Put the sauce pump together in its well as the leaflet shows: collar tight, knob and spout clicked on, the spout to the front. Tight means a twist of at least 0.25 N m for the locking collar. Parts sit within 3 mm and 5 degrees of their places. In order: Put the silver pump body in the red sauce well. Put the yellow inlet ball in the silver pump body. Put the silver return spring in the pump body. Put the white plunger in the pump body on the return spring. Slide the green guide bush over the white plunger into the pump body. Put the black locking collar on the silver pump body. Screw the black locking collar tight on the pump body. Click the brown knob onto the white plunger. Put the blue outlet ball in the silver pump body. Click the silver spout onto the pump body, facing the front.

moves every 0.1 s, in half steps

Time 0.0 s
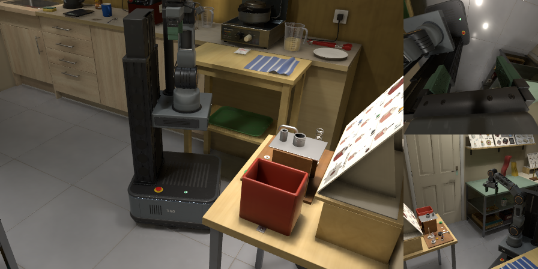C531 R476596599500600500488500401094e484588672

hold
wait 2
Re500490506
R500502500e501482511
Re501476514
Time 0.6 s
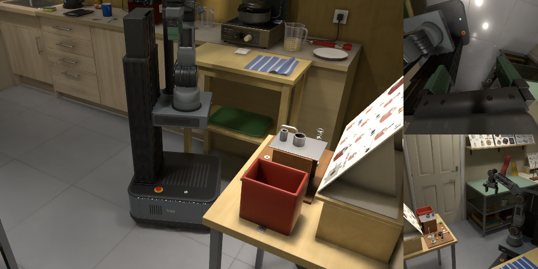C531 R476596599500600500488500401094e484586673

Re501476514
Re501472514
Re503468515
Re501464517
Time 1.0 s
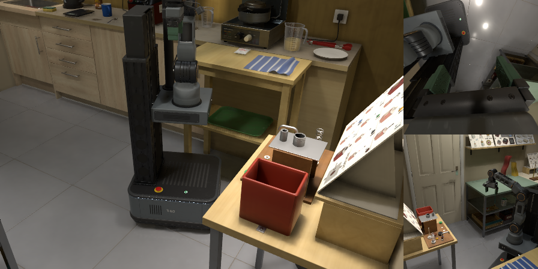C531 R476596599500600500488500401094e484580676

Re501462517
Re503460515
Re501458514
Re501458514
